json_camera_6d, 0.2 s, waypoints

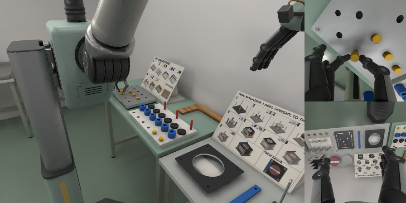R 311 -68 414, -1 90 45, -50 -39 77, 126, tips 0 -75 145, 23 74 147, 0 74 147, -23 74 147. L -239 -91 1458, -1 89 45, 97 13 -23, 19, tips 0 18 145, 23 -78 145, 0 -19 146, -23 -78 145. Base. Camera 622, 1 -89 -45
{"right": {"position": [0.311, -0.068, 0.414], "rotation": [-0.867, 0.215, -0.450, -0.498, -0.390, 0.774], "gripper": 0.126, "thumb": [0.000, -0.075, 0.145], "index": [0.023, 0.074, 0.147], "middle": [0.000, 0.074, 0.147], "ring": [-0.023, 0.074, 0.147]}, "left": {"position": [-0.239, -0.091, 1.458], "rotation": [0.258, -0.434, 0.863, 0.966, 0.126, -0.226], "gripper": 0.019, "thumb": [0.000, 0.018, 0.145], "index": [0.023, -0.078, 0.145], "middle": [0.000, -0.019, 0.146], "ring": [-0.023, -0.078, 0.145]}, "base": [0.000, 0.000, 0.000]}

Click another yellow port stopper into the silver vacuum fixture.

{"right": {"position": [0.312, -0.067, 0.414], "rotation": [-0.867, 0.216, -0.449, -0.498, -0.390, 0.774], "gripper": 0.126, "thumb": [0.000, -0.075, 0.145], "index": [0.023, 0.074, 0.147], "middle": [0.000, 0.074, 0.147], "ring": [-0.023, 0.074, 0.147]}, "left": {"position": [-0.238, -0.091, 1.457], "rotation": [0.264, -0.424, 0.866, 0.965, 0.122, -0.234], "gripper": 0.003, "thumb": [0.000, 0.011, 0.142], "index": [0.023, -0.077, 0.145], "middle": [0.000, -0.008, 0.143], "ring": [-0.023, -0.078, 0.145]}, "base": [0.000, -0.001, 0.000]}
